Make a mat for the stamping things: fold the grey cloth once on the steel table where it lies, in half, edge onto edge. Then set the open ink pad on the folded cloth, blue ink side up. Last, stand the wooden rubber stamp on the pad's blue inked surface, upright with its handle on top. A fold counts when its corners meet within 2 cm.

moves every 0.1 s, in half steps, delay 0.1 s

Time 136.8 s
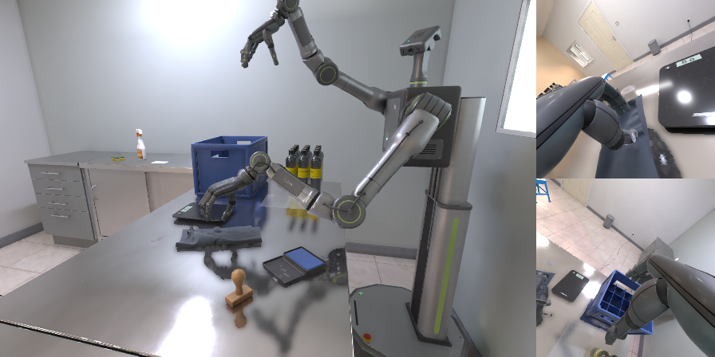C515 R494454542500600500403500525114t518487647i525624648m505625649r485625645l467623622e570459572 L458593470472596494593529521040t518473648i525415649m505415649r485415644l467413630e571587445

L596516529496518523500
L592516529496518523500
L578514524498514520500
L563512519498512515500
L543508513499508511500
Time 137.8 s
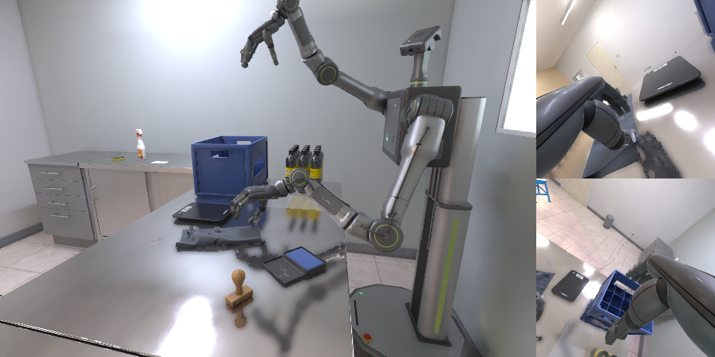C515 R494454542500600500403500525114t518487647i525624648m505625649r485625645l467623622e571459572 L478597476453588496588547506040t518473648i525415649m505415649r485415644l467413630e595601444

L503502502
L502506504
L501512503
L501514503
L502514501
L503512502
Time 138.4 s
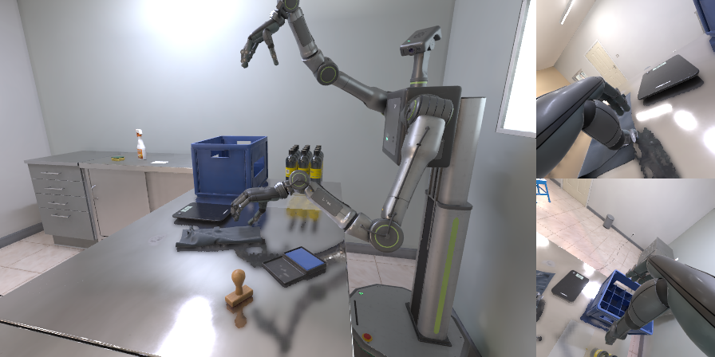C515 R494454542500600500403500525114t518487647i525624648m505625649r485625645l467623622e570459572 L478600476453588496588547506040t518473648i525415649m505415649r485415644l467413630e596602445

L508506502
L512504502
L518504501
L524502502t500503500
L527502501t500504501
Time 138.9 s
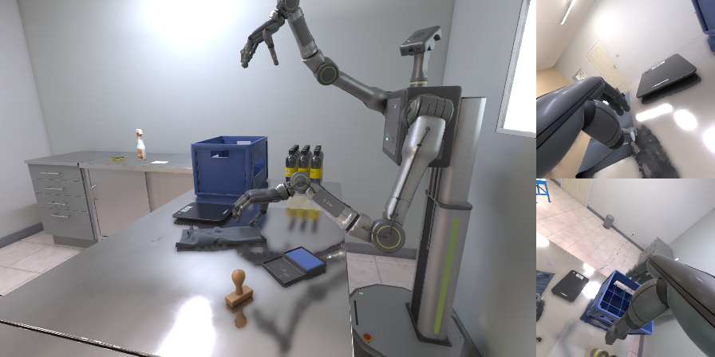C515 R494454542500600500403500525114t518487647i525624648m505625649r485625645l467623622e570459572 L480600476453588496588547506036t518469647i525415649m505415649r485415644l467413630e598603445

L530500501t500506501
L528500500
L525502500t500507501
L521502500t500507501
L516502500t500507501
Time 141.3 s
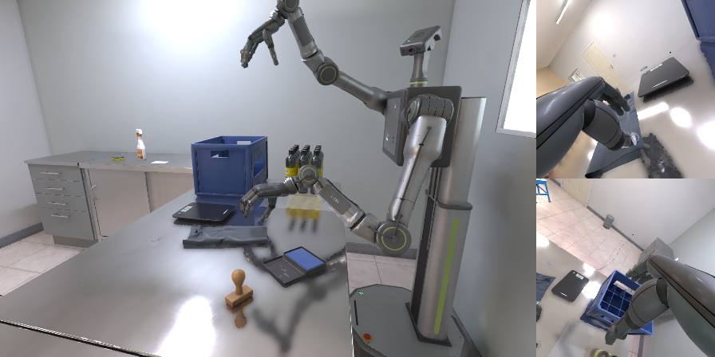C515 R494454541500600500403500525114t518487647i525624648m505625649r485625645l467623622e571459572 L487594476456590498590544504043t518476649i525415649m505415649r485415644l467413630e598601441

L502492501
hold
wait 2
L504498500497504498500t500497500i500504500m500503500r500503500l500504500
L507500499494508494500t500495500i500505500m500505500r500504500l500505500
L513502498488516489500i500505500r500504500l500505500
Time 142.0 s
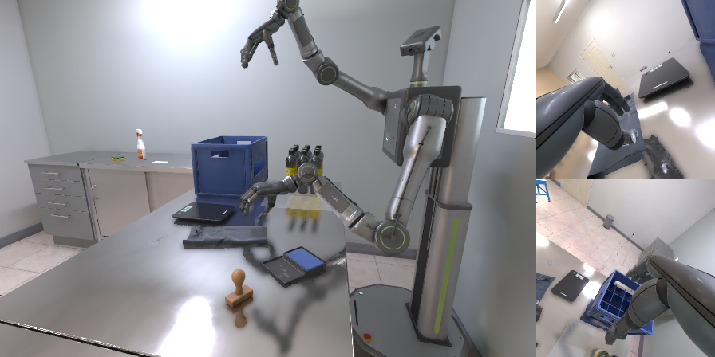C515 R494454542500600500403500525114t518487647i525624648m505625649r485625645l467623622e571459572 L487594476457590498590543503037t518472648i525417649m505417649r485417644l467415630e597601439

L516504495485520482500t500496500i500504500m500504500r500504500
L519504495481524480500t500497500m500501500
L520504493481526477500t501489497i500506498m500503499
L522506494479528477500t500499500i501500500m500501500
L522506494479530477500i500499500
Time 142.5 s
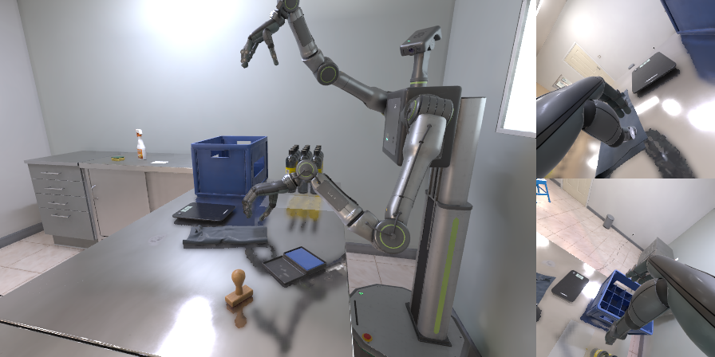C515 R494454541500600500403500525114t518487647i525624648m505625649r485625645l467623622e571459572 L490595474467594493594532485022t519463647i525425648m505422649r485421644l467418630e593596433

L519508495482530476500i500497501
L517510494482530476500
L514512496485530478500
L510514499487528479500
L506512501491524483500
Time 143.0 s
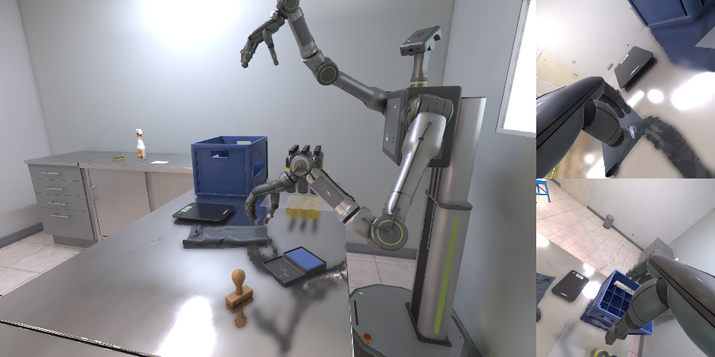C515 R494454542500600500403500525114t518487647i525624648m505625649r485625645l467623622e570459572 L494598473480597486592513463027t518466648i525422649m505422649r485421644l467418630e588591429

L503510502494520487500
hold
L502502501
hold
hold
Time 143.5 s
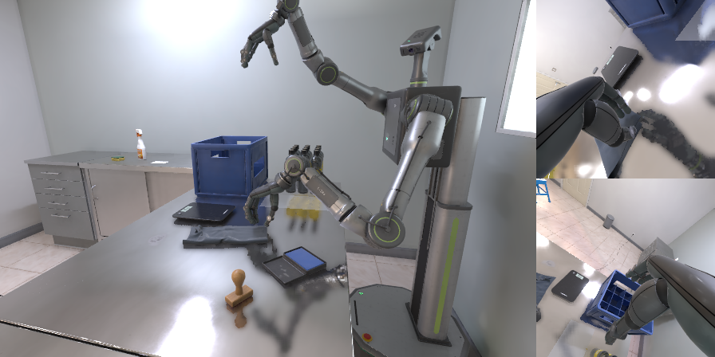C515 R494454542500600500403500525114t518487647i525624648m505625649r485625645l467623622e570459572 L494600473485598484588505453027t518466648i525422649m505422649r485421644l467418630e586590428

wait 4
L502500501
hold
hold
L503498502
hold
hold
L502500501
L502504501
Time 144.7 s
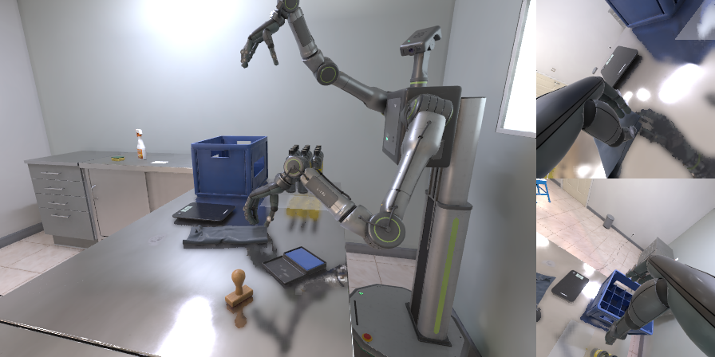C515 R494454542500600500403500525114t518487647i525624648m505625649r485625645l467623622e570459572 L494601473485598484588505453027t518466648i525422649m505422649r485421644l467418630e586590428

L503510499
L503512499
L503510499
L502508501
hold
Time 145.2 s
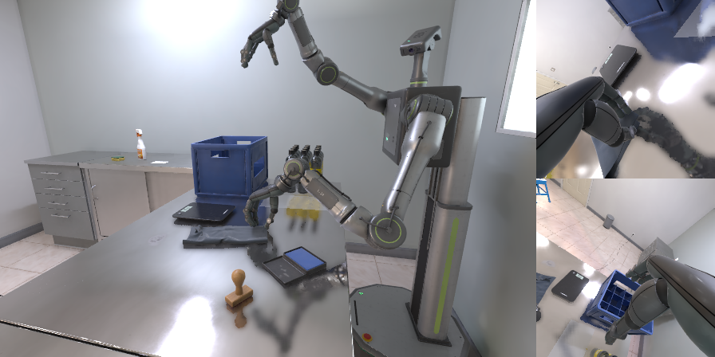C515 R494454542500600500403500525114t518487647i525624648m505625649r485625645l467623622e570459572 L494603472486598484588505453027t518467648i525422649m505422649r485421644l467418630e587591428

hold
hold
hold
Lt500497500i500503500m500503500r500503500l501504500
Lt500495500i500505500m500505500r500504500l501505500
Lr500504500l500505500
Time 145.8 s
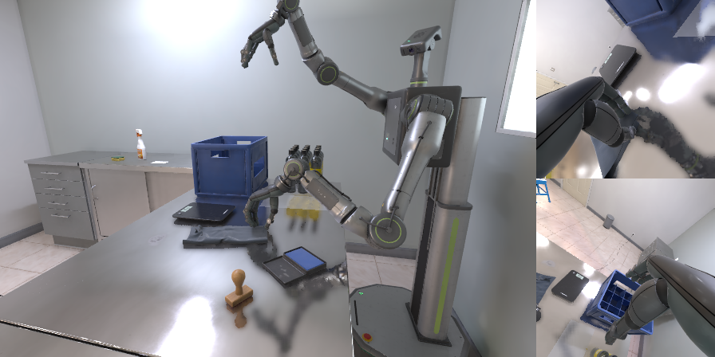C515 R494454542500600500403500525114t518487647i525624648m505625649r485625645l467623622e571459572 L494603473486598484588505453025t517466648i525423649m505424649r485423644l467420630e587591428

Lt501495500i500504500m500504500r500504500l500504500
Lt502493498i500503499m500501499r500505500l500505500
Lt503480494i500510497m500505498r500506500l500506500
Lt504471489i499515495m500508497r500505500l500505500
Lt503480492i499511496m500506498
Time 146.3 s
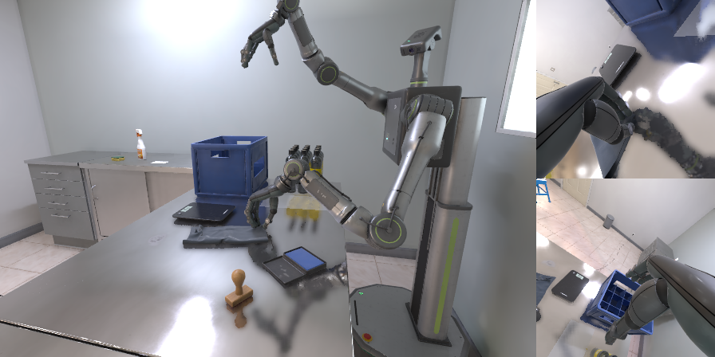C515 R494455541500600500403500525114t518487647i525624648m505625649r485625645l467623622e571459572 L494603472486598484588505453002t519451645i525433647m505430648r485431644l467428630e587591428

Lt501488496i499507498r500502500l500502500
Lt501493498i500506499m500501500r500502500
Lt501496499i500504499l500502500
Lt500499500i500503499m500501501r500502500l500502500
L502498501t500501501i500502500r500502500l500502500
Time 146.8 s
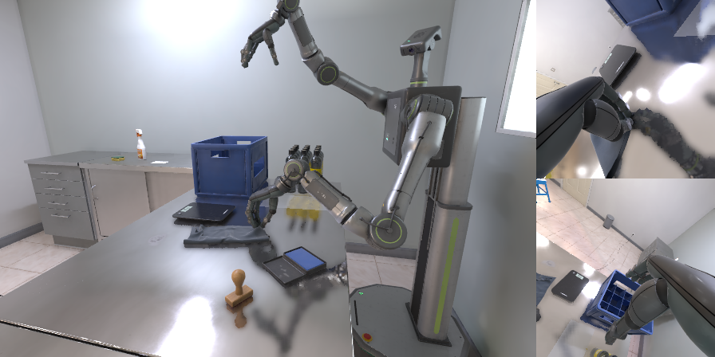C515 R494454542500600500403500525114t518487647i525624648m505625649r485625645l467623622e570459572 L494603472485598484588506453000t519450645i525433648m505432648r485434644l467432630e587591428

L502496501t500503501i500501500m500500501
L502490501t500503501l500501500
L502482501t500503501r500501500l500501500
L502474501t500503501i500499501
L503468502
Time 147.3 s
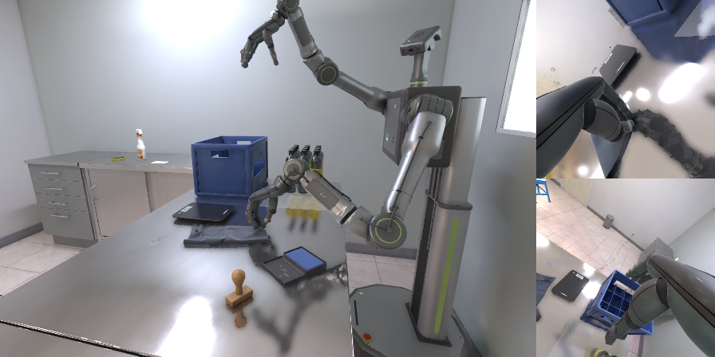C515 R494454541500600500403500525114t518487647i525624648m505625649r485625645l467623622e570459572 L494602472485598484588505453003t518454647i524434648m505433649r485436644l467434630e586590428

L503468502t500502501r500501500
L503470502t500505501i500496500m500496500r500492500l500493500
L502476501
Ll500493500
hold
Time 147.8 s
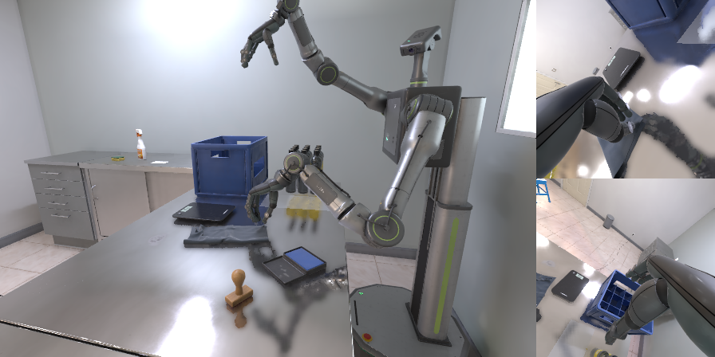C515 R494454542500600500403500525114t518487647i525624648m505625649r485625645l467623622e570459572 L494597472485598484588506453012t518459648i525430649m505429649r485430644l467428630e584588426

hold
hold
L484496500t500502500i500498500m500498500r500498500l500498500
L463494497500498500500t500506500i500494500m500494500r500494500l500494500
L432490494500496500500t500509500i500491500m500491500r500491500l500491500
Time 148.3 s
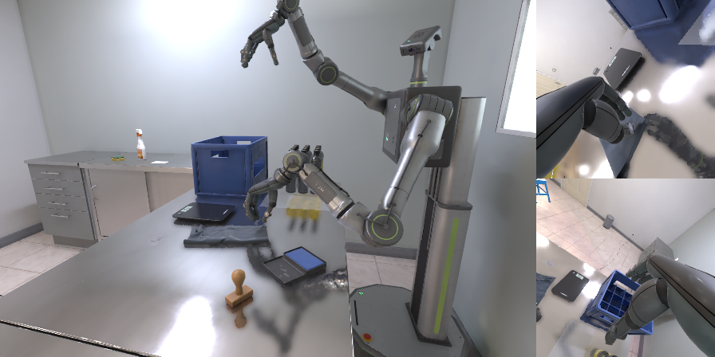C515 R494454542500600500403500525114t518487647i525624648m505625649r485625645l467623622e570459572 L492596472485598484588505453017t518462648i525427649m505427649r485426644l467424630e582587427

L408488492498494499500t500511500i500489500m500490500r500489500l500489500
L389486492498494499500m500492500
L380486492498494499500
L381490490
L384494489499496502500
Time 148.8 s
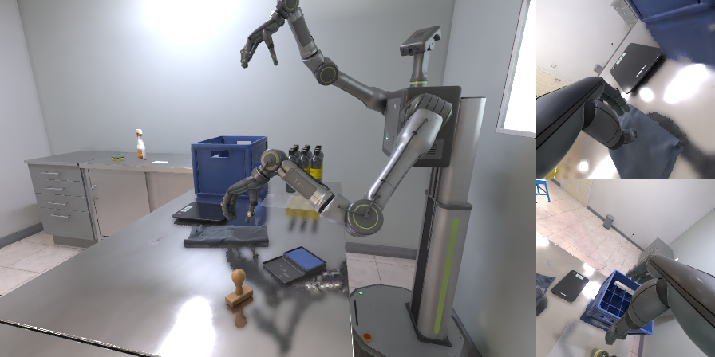C515 R494454542500600500403500525114t518487647i525624648m505625649r485625645l467623622e570459572 L471595470488598483590503456039t518472648i525416649m505415649r485415644l467413630e568579433

L389500490
L393504490
L398506490
L404506491
L421504494
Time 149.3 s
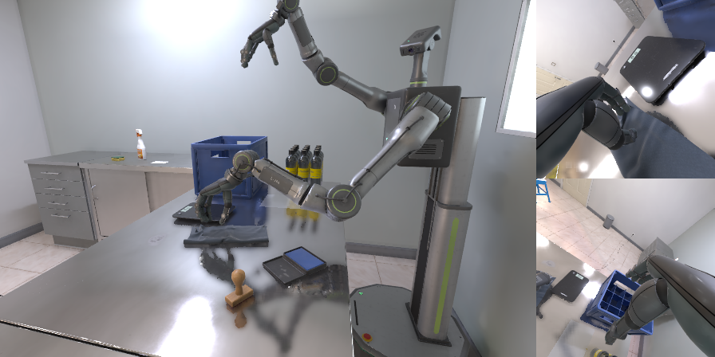C515 R494454542500600500403500525114t518487647i525624648m505625649r485625645l467623622e570459572 L449596468489598483590503457039t518473648i525416649m505415649r485415644l467413630e555570441

L440502496
L464500498
hold
hold
L502498501
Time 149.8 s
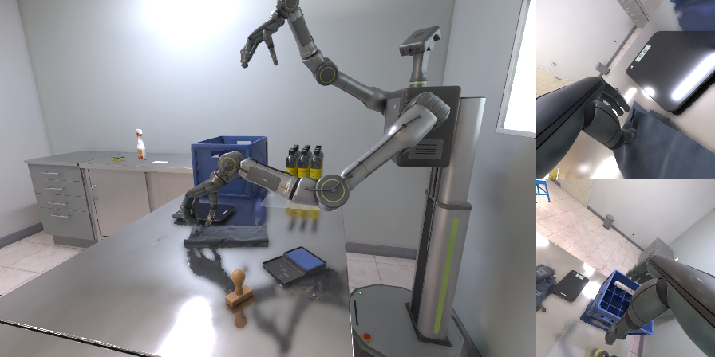C515 R494454541500600500403500525114t518487647i525624648m505625649r485625645l467623622e570459572 L441597467488598483590504457039t518473648i525416649m505415649r485415644l467413630e550565445

hold
hold
L503502502502502501500
L503506502
L504514500501504503500
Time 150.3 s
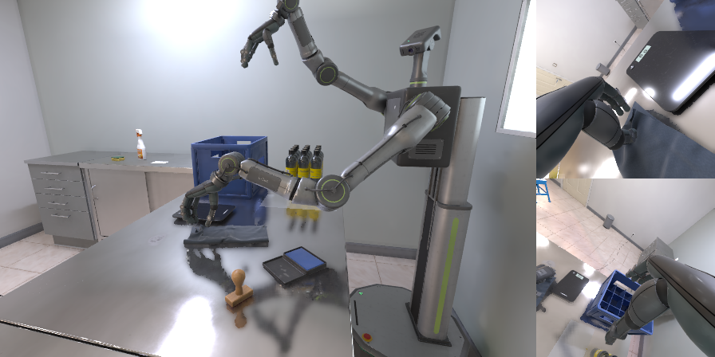C515 R494454542500600500403500525114t518487647i525624648m505625649r485625645l467623622e570459572 L441597467487598483590504457039t518473648i525416649m505415649r485415644l467413630e550565445

L504518500502504504500
L503522502
L503522502501504503500
L503520502
L503516502
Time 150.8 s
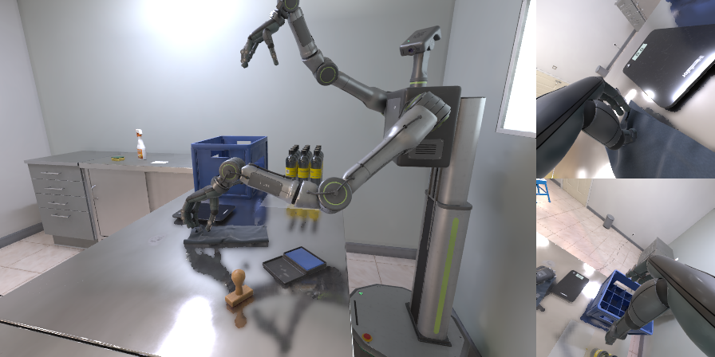C515 R494454541500600500403500525114t518487647i525624648m505625649r485625645l467623622e570459572 L441602467485598484589506455039t518473648i525416649m505415649r485415644l467413630e552567444

L503512502
hold
hold
hold
L499506502t501503500i500498500m500498500r500498500l500498500
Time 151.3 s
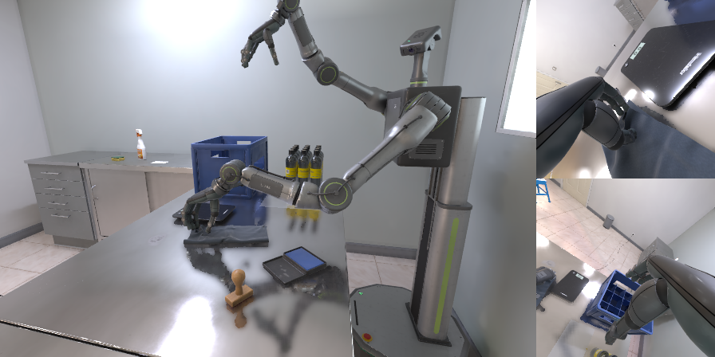C515 R495454542500600500403500525114t518487647i525624648m505625649r485625645l467623622e570459572 L441603468485598484589506454039t517473648i525416649m505415649r485415644l467413630e552567445

L498506503500502500500t501507500i500494500m500495500r500494500l500494500
L495506504498502499500t501512500i500491500m500492500r500491500l500491500
L494506506499502497500t502514500i500491500m500491500r500491500l501491500
L494506506499502497500t502514500
L497504505t502513501
